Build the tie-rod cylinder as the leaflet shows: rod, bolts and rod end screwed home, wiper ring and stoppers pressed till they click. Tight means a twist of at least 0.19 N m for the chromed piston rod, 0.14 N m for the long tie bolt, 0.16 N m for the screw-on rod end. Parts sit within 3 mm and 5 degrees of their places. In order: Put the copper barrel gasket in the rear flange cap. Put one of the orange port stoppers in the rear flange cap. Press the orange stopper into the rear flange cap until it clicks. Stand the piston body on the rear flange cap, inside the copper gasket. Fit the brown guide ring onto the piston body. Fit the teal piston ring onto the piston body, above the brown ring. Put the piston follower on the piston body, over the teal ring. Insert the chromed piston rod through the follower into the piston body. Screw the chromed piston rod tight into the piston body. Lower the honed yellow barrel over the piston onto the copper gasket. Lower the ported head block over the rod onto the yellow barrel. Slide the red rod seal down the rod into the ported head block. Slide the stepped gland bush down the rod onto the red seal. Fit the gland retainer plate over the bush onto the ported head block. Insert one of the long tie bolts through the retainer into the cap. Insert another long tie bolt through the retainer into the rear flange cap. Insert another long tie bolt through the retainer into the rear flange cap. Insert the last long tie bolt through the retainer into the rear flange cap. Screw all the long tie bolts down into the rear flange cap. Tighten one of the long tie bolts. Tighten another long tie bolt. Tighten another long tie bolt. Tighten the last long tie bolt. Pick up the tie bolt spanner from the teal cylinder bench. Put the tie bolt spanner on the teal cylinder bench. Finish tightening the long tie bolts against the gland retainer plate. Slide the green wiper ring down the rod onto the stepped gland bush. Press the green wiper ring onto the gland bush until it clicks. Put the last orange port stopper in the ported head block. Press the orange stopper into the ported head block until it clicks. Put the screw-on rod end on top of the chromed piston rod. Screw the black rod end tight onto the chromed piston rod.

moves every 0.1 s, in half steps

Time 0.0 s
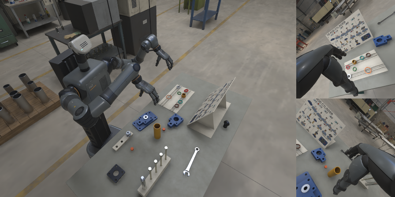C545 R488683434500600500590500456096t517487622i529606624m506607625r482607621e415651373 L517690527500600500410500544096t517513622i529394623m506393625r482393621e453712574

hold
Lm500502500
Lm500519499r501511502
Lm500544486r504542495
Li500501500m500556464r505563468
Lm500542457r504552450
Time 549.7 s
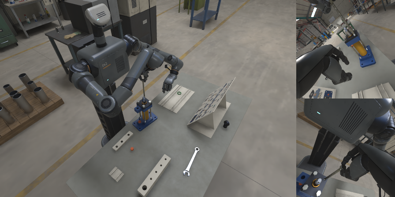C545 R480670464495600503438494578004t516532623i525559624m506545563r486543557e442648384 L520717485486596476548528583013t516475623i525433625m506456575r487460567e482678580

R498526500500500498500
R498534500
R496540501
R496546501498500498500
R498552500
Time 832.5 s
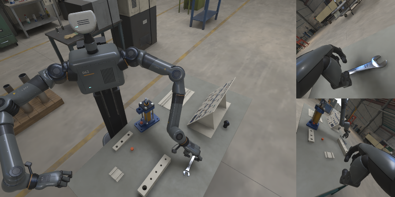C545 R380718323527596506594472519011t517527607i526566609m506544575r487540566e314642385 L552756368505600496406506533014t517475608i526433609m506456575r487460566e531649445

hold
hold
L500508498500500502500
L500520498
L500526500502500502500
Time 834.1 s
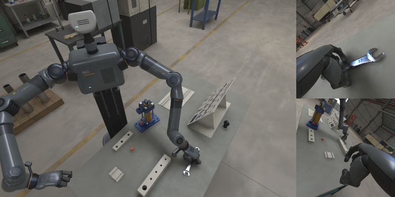C545 R380718323527596506594472519011t517527607i526566609m506544575r487540566e314642385 L552767367503600498406504533014t517475608i526433609m506456575r487460566e527657443

hold
L500500502
hold
L500502500
hold
L500502500
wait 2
Lt500495500i500505500
hold
Li500505500
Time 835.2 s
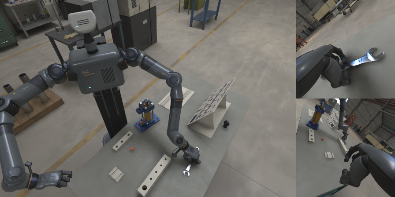C545 R380718323527596506594472519011t517527607i526566609m506544575r487540566e314642385 L552767367503600498406503533008t517471607i525437609m506456575r487460566e527657443

Li500505500
Li500499500
Lt500499500
L500502500t500502500i500502499
Lt500500499i499505498m500500499r500500499
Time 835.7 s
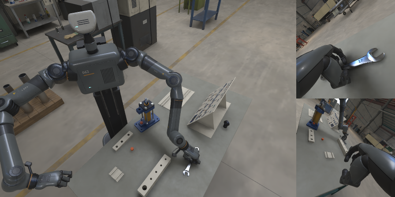C545 R380718323527596506594472519011t517527607i526566609m506544575r487540566e314642385 L552767367503600498406504533006t517469607i525437609m506456575r487460566e527657443

Lt500498499i499507498m500500497r500500497
hold
Lt501497499m500500497r500500497
Lm500500497r500500497
L500502500m500500497r500500497
Li500503499m500500497r500500497
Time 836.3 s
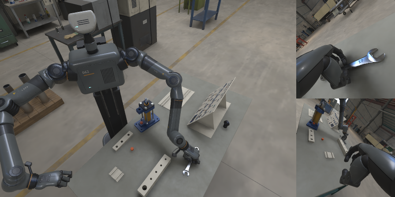C545 R380718323527596506594472519011t517527607i526566609m506544575r487540566e314642385 L552767367503600498406504533005t517470607i525441608m506456570r487460562e527657442

Lm500500497r500499498
hold
hold
Lt500498500
Lm500500501r500500501
Lm500500502
L500504500r500500502
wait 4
L500502502
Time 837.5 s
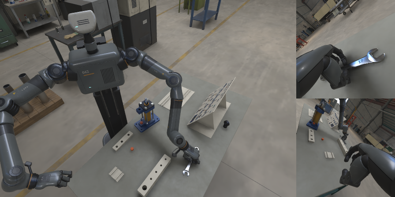C545 R380717323527596506594472519011t517527607i526566609m506544575r487540566e314642385 L552767367503600497406504533005t517470607i525441608m506456568r487459561e527658442

L500500502
L500494500
L500490500
L500486500t501496499i500504499m500500501
L500484500
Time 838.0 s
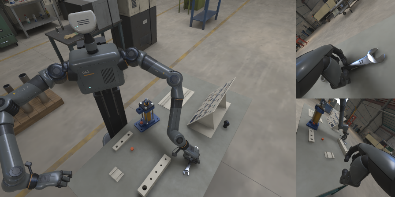C545 R380718323527596506594472519011t517527607i526566609m506544575r487540566e314642385 L552766368503600498406503533004t517470607i525442608m506456569r487459561e528656443

Lt501495498
L500496500t501494498i500505498m500500499r500500499
Lt501493497i500506497
Lt501492497m500500498r500500498
L500498500t501491497i499507497m500500498r500499498
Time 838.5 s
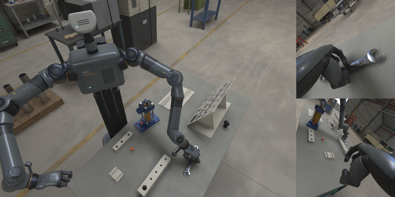C545 R380718323527596506594472519011t517527607i526566609m506544575r487540566e314642385 L552764367503600498406504533004t517469608i525442609m506456568r487459560e529655444

hold
Lt501490496i499508496m500500498r500499498
L500494500
L500490500t502489495i499509495m500499498
L500488500
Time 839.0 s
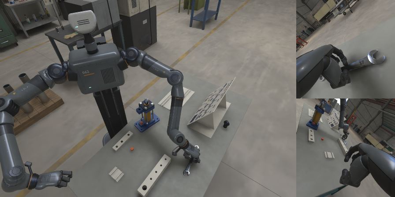C545 R380718323527596506594472519011t517527607i526566609m506544575r487540566e314642385 L552763367503600498406503533003t516469608i525443609m506455565r487458558e529655444

L500486500
L500484500
L500486500
L500490500m500500499r500499499
hold
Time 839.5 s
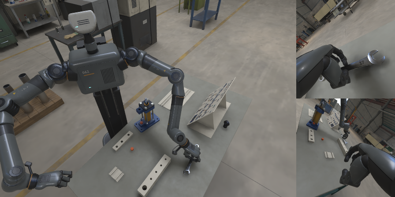C545 R380718323527596506594472519011t517527607i526566609m506544575r487540566e314642385 L552760367503600498406504533004t516469609i525443609m506455564r486457557e530653445

hold
hold
L498496500501500504500
L498492500504500509500
L500486500505500515500
L500484502505500517500
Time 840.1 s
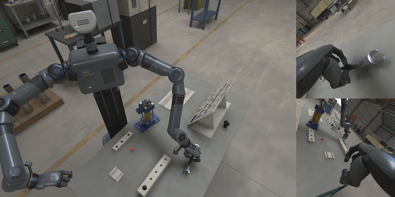C545 R380718323527596506594472519011t517527607i526566609m506544575r487540566e314642385 L551759367496600500406497533004t516469609i525443609m506455564r486457557e531651445

L500482502506502519500
L500482500506500519500
L500484500508500519500
L500484500508500519500e500478492
L500482500506500519500
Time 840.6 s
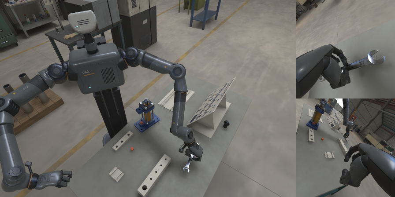C545 R380718323527596506594472519011t517527607i526566609m506544575r487540566e314642385 L551755368478597506408478532004t516469609i525443609m506455564r486457557e532645445

L500484502505500517500
L500488502505500515500
L500490500504500511500
L500494500
hold
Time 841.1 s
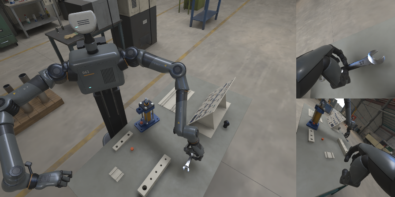C545 R380717323527596506594472519011t517527607i526566609m506544575r487540566e314642385 L550752368467594509411466531003t516469609i525443609m506455564r486457557e532643444

hold
L494478503500504500500t503489494i499507497
L487458505500508500500
L479440506500510500500
L469430506500510500500
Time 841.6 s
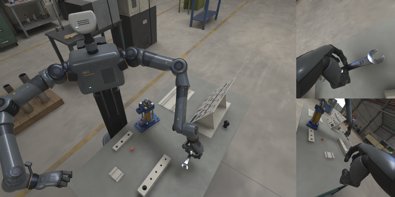C545 R380718323527596506594472519011t517527607i526566609m506544575r487540566e314642385 L548744369468594511413466536003t517469608i525443609m506455564r486457557e534638448

L460424504500512500500
L455428501500514502500e506452519
L449434498502514502500e503458514
L444438495502514500500
L437444490500514500500
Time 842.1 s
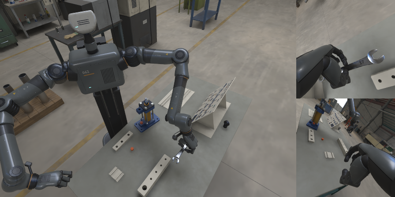C545 R380718323527596506594472519011t517527607i526566609m506544575r487540566e314642385 L535725369469594515418466546003t517469608i525443609m506455564r486457557e536627454

L433450489500512502500
L428454485500512502500
L428458484502512502500
L425462482502514500500e492486479
L425464482500514500500e489484474
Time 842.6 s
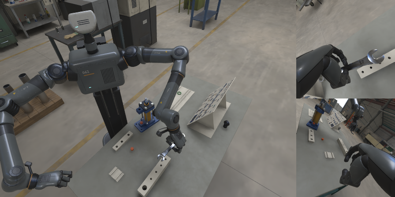C545 R380717323527596506594472519011t517527607i526566609m506544575r487540566e314642385 L516713365471594519424466556003t517469608i525443609m506455564r486457557e534623451

L428466484500512502500
L432468485500510502500
L446472486500508500500
L459480490500506500500
L481490496
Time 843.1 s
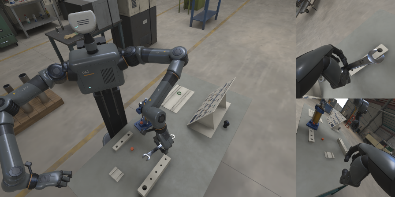C545 R380718323527596506594472519011t517527607i526566609m506544575r487540566e314642385 L500706361473594521429466562003t517469608i525443609m506455564r486457557e532621445

L494496499500502502500
hold
hold
hold
Lt503488493 B498500505
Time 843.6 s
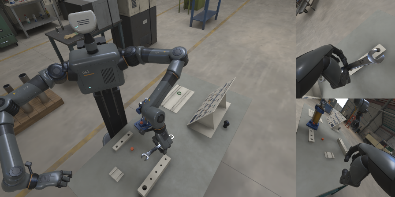C545 R380718323527596506594472519011t517527607i526566609m506544575r487540566e314642385 L499705360472594521430465563003t517469608i525443609m506455564r486457557e532621445

B495500514
B491500526
R503496504 L503498506 B487500537
L505498507 B483499546
R503498504 B480499553
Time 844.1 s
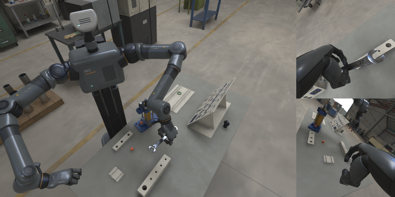C545 R394718326526596509592472529011t517527607i526566609m506544575r487540566e322642381 L509705376470594519424465555003t517469608i525443609m506455564r486457557e533621464

B477499559
R500498502 B474499565
B473498572
R500498502 L499498504500498498500 B472498576
B470498579
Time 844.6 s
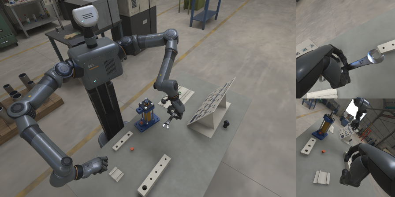C545 R427718341523596515581472551011t517527607i526566609m506544575r487540566e343642375 L525705418467594510412466533003t517469608i525443609m506455564r486457557e526621509

B469498579
B469498580
B470498579
B471498576
B473498572
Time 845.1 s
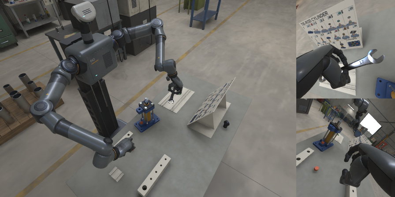C545 R457717365518596521564472571011t517527607i526566609m506544575r487540566e369642375 L530705466466594501406466508003t517469608i525443609m506455564r486457557e503621557

B474498567
L500498498 B477498560
R498500498 B480499552
B483499544
B486499535
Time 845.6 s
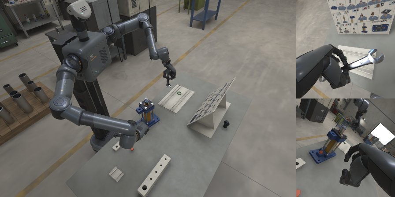C545 R477717393513596525545472585011t517527607i526566609m506544575r487540566e387642380 L523705509467594492407466485003t517469608i525443609m506455564r486457557e479621587

R499502496 L501500496 B489499527
L501500496500502500500 B493499516
R497500496 B498499506
L501500496
L501500496
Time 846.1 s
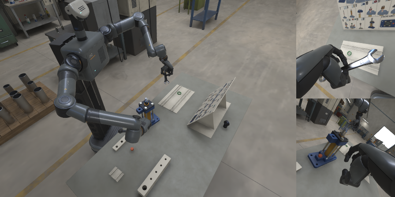C545 R480717399511596525540472587011t517527607i526566609m506544575r487540566e391642382 L520705518467594491408466481003t517469608i525443609m506455564r486457557e471621594

hold
hold
hold
L484502493500502500500 B500500500
L468506482
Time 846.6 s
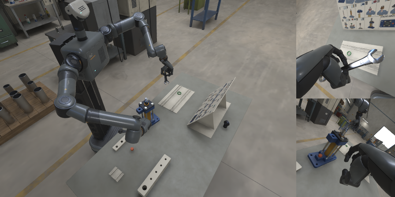C545 R480717399511596525540472587011t517527607i526566609m506544575r487540566e391642382 L519706517467594491408466481003t517469608i525443609m506455564r486457557e472621594

L452508473500504500500
L443508470500506500500
L439508469498506500500
L437510468498506502500
L437510468500506502500
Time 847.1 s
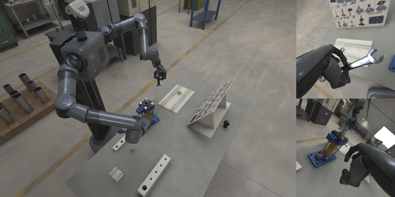C545 R480717399511596525540472587011t517527607i526566609m506544575r487540566e391642382 L504708509466594492407465486003t517469608i525443609m506455564r486457557e473623592

L436512466500506502500e511504482
L438512465498506502500e511504482
L437510468498506502500e510508480
L439510469500506500500e512512477
L443508470500506500500e513508471
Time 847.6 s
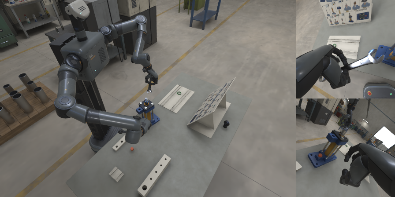C545 R480718399511596525540472587011t517527607i526566609m506544575r487540566e391642382 L489711500465593494407464491003t517469608i525443609m506455564r486457557e476625586

L455506476e510508478
L468506484498502502500e506508487
L482504491
L493498497500502500500
hold
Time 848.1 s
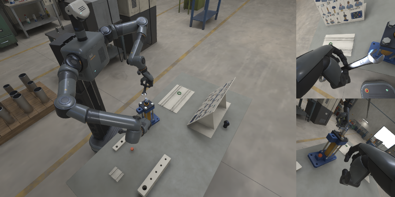C545 R480718399511596525540472587011t517527607i526566609m506544575r487540566e391642382 L480713495464593494407464493003t517469608i525443609m506455564r486457557e478627583

hold
L507502497
L515504493500502498500
L518506490500504498500
L518506488500504498500
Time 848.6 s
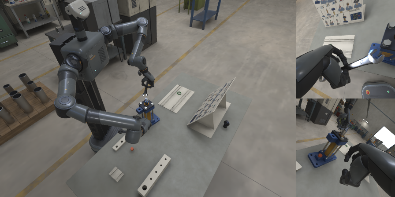C545 R480717399511596525540472587011t517527607i526566609m506544575r487540566e391642382 L482713494465594495407465495003t517469608i525443609m506455564r486457557e478627581

L515504485500504498500
L513502481
L506500480
L503498483498500498500
hold
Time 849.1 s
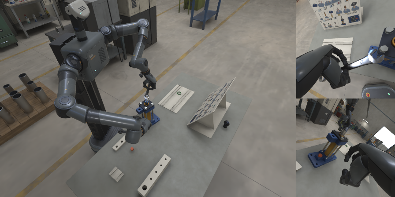C545 R480718399511596525540472587011t517527607i526566609m506544575r487540566e391642382 L485714489466594495406466497003t517469608i525443609m506455564r486457557e479628577

hold
L500498500500500500500
L500500500
hold
hold
hold
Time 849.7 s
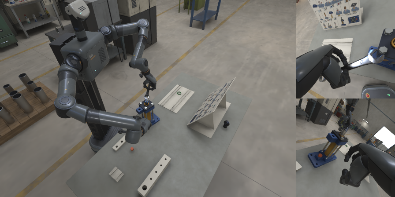C545 R480718399511596525540472587011t517527607i526566609m506544575r487540566e391642382 L485714489466594495406466497003t517469608i525443609m506455564r486457557e480629577

L500498500
L500498498
L499498496
L501500494
L501500494
L499498496
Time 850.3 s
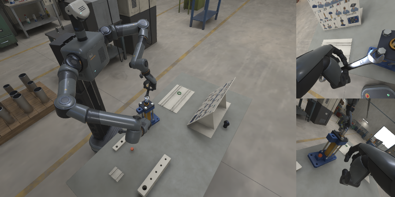C545 R480718399511596525540472587011t517527607i526566609m506544575r487540566e391642382 L485714488466594495406466497003t517469608i525443609m506455564r486457557e480629576

L499498496
L499498496
L500498500
hold
hold
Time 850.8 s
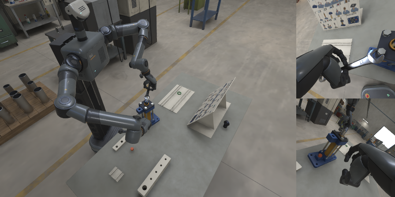C545 R480718399511596525540472587011t517527607i526566609m506544575r487540566e391642382 L486714488466594495406466497003t516468608i525443609m506455564r486457557e480629576

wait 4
L498500498
hold
L499500496
hold
L499500494
hold
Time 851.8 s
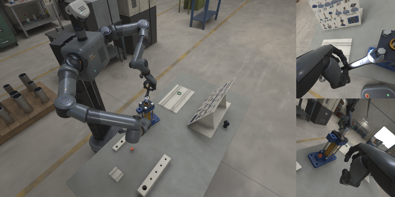C545 R480717399511596525540472587011t517527607i526566609m506544575r487540566e391642382 L485715488466594495406466497003t516468608i525443609m506455564r486457557e480629575

hold
hold
L500498502500504500500
L503500507502506500500
L507502507502508500500
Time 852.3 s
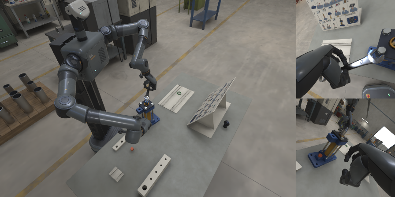C545 R480718399511596525540472587011t517527607i526566609m506544575r487540566e391642382 L486715488466594496406466499003t517468608i525443609m506455564r486457557e480629576

L509502502500508500500
L510502500500508500500t504488493i499508497
L510502498500508500500
L505500495500506500500t502490495i499511494
L501500494
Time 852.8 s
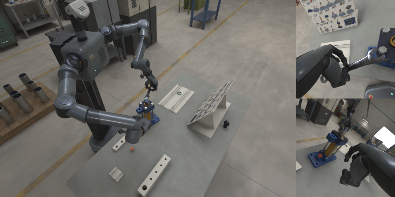C545 R480718399511596525540472587011t517527607i526566609m506544575r487540566e391642382 L488715488466594499406466506000t518461604i524449607m506455564r486457557e480629576

Lt500493498i499509495
L499500496t500496500
hold
L500500502t500500503i500500502m500501511r500503510
Lt500499503
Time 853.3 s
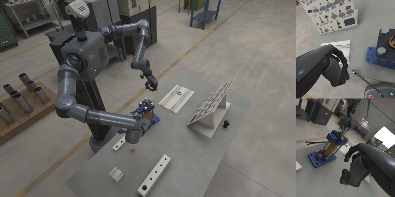C545 R480718399511596525540472587011t517527607i526566609m506544575r487540566e391642382 L488715487466594499406466506000t518461606i524449609m506456569r487459562e480629575

Lt500498502
Lt500499500i500502499m500500503
Lt501496498i500506497m500500499r500500499
Lt501493496i499509494m500500497r500500497
Lt501491496i499509494
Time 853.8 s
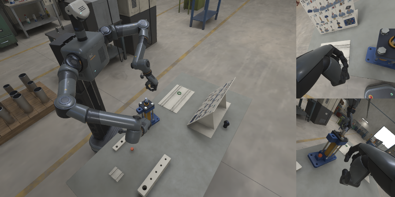C545 R480717399511596525540472587011t517527607i526566609m506544575r487540566e391642382 L488715487466594499406466506000t517460607i524450609m506456572r487460565e480629576

Lm500500497r500500497
Lm500500497r500500497
Lm500500497r500500497
Lm500500497r500500497
Lm500500497r500500497
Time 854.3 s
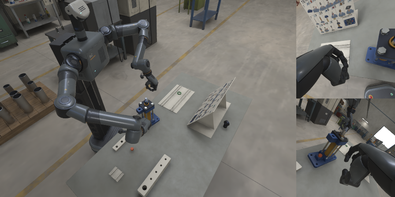C545 R480717399511596525540472587011t517527607i526566609m506544575r487540566e391642382 L488715487466594499406466506000t517460607i524449609m506456568r487460560e480629576

Lm500500497
Lm500500497r500499498
Lm500500497r500499498 B496500500
Lm500499498 B489500500
Lr500499499 B480500500
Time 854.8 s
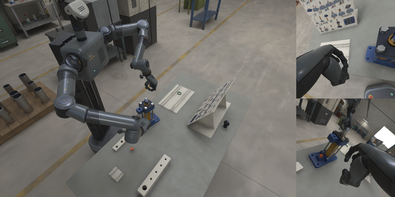C545 R478718400511596526540472587011t517527607i526566609m506544575r487540566e389642383 L486716488465594499406465505000t517460607i524449609m506455564r487459557e478629576

Lr500498499 B471500499
B462500499
B455500499
B449500500
B443500500
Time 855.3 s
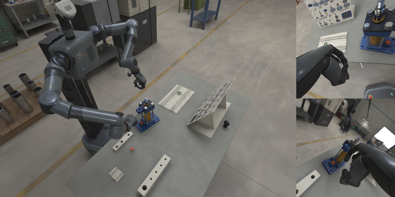C545 R455718407511596526540472587011t517527607i526566609m506544575r487540566e368642389 L463716495466594499406466506000t517460607i524449609m506455564r486457556e458629583

B438500500
B435500500
B432500500
B431500500
B430500500
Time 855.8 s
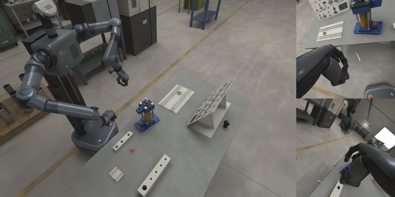C545 R423718417511596525540472587011t517527607i526566609m506544575r487540566e334642400 L431715506466594499406466506000t517460607i524449609m506455564r486457556e423629594

B432500500
B433500500
B436500500
B440500500
B446500500
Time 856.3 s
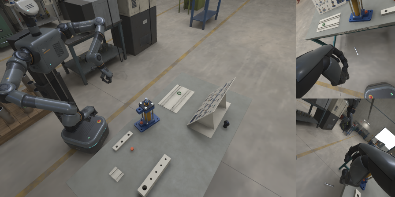C545 R386717429511596525540472587011t517527607i526566609m506544575r487540566e300642411 L394715517466594499406466506000t517460607i524449609m506455564r486457556e389629605

B453500500
B459500500
B466500500
B475500500
B484500500
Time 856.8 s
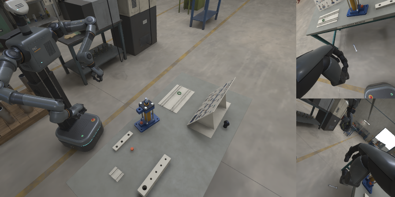C545 R369717435512596525540472587011t517527607i526566609m506544575r487540566e280642418 L377715523466594499406466506000t517460607i524449609m506455564r486457556e369629611

hold
hold
hold
hold
hold
